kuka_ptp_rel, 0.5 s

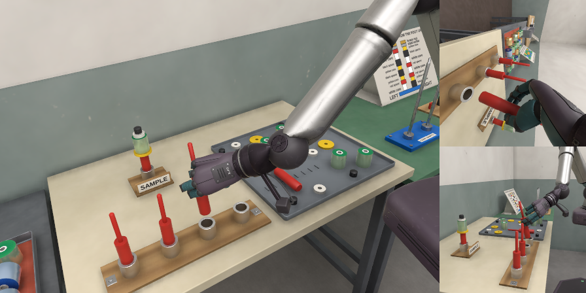R joints -45 36 39 110 43 -36 -117, 270 553 168, 77 27 -58, -33 94 0, 22, tips 15 27 124, 24 65 125, 6 64 125, -11 43 56, -22 42 51. Torso joints 630. Base. Camera -308 597 628, 83 -14 -53, -21 -97 -7

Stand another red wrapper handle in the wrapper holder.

PTP_REL {A1 -0.06, A2 0.33, A3 -0.11, A4 -0.05, A5 -0.40, A6 -0.17, A7 0.26}
GRIP(7.0)
